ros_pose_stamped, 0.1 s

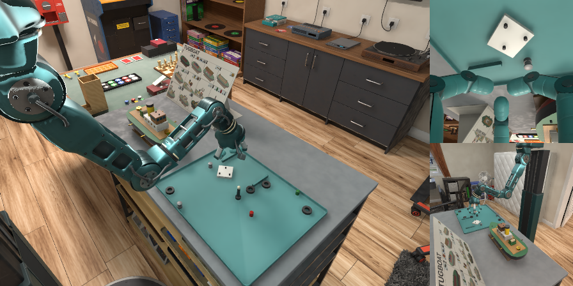R 575 13 940, 17 32 -93, -67 73 13, 18, tips 0 -19 137, 14 8 136, -14 8 137. Base. Camera 42 -527 1586, 52 58 -63, 75 -67 0
pose: {position: {x: 0.5748, y: 0.0128, z: 0.9400}, orientation: {x: -0.346, y: 0.920, z: 0.121, w: 0.140}}
gripper: {position: 0.0181}
thumb: {thumb_x: 0.0000, thumb_y: -0.0194, thumb_z: 0.1366}
index: {index_x: 0.0143, index_y: 0.0083, index_z: 0.1362}
middle: {middle_x: -0.0139, middle_y: 0.0080, middle_z: 0.1366}
base: {forward: 0.0000, left: 0.0000, turn_left: 0.000}

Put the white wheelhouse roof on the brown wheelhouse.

pose: {position: {x: 0.5744, y: 0.0111, z: 0.9031}, orientation: {x: -0.466, y: 0.884, z: 0.022, w: 0.034}}
gripper: {position: 0.0151}
thumb: {thumb_x: 0.0000, thumb_y: -0.0184, thumb_z: 0.1356}
index: {index_x: 0.0123, index_y: 0.0073, index_z: 0.1353}
middle: {middle_x: -0.0119, middle_y: 0.0070, middle_z: 0.1356}
